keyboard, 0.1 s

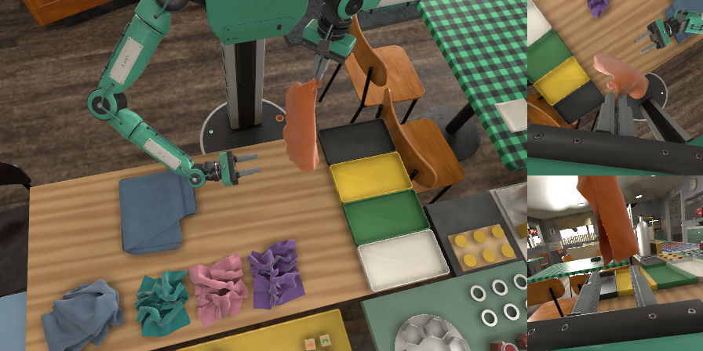R 11 1100 540, 97 -18 16, 16 0 -99, 40. L 158 707 597, -9 99 -15, -86 0 51, 3. Base. Camera 1293, 3 91 41, 100 -3 0

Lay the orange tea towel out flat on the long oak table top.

R> d4 f1 L> q3
